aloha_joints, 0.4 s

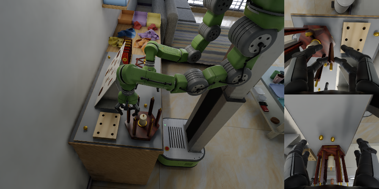R joints -18 -9 18 100 161 123 -16, 406 13 926, 2 43 -90, -100 4 0, 126, tips 19 -74 147, 18 74 147, -18 74 147, -18 -74 147. L joints 7 -10 67 49 129 135 -60, 510 255 983, -1 1 -100, 100 -4 -1, 47, tips 18 31 147, 18 -31 146, -18 -12 142, -18 13 142. Torso joints 828. Base. Camera 475 736 1645, -4 -68 -74, -100 -3 8
[0.126, -0.176, 1.171, 0.851, 2.249, 2.359, -1.047, 0.37, 0.018, 0.031, 0.147, 0.018, -0.031, 0.146, -0.018, -0.012, 0.142, -0.018, 0.013, 0.142, -0.313, -0.155, 0.313, 1.748, 2.816, 2.144, -0.288, 1.00, 0.019, -0.074, 0.147, 0.018, 0.074, 0.147, -0.018, 0.074, 0.147, -0.018, -0.074, 0.147, 0.828, 0.000, 0.000, 0.000]

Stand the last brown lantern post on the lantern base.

[0.126, -0.176, 1.152, 0.860, 2.262, 2.340, -1.034, 0.37, 0.018, 0.031, 0.147, 0.018, -0.031, 0.146, -0.018, 0.003, 0.135, -0.018, -0.003, 0.135, -0.313, -0.155, 0.313, 1.748, 2.816, 2.144, -0.288, 1.00, 0.019, -0.074, 0.147, 0.018, 0.074, 0.147, -0.018, 0.074, 0.147, -0.018, -0.074, 0.147, 0.828, 0.000, 0.000, 0.000]
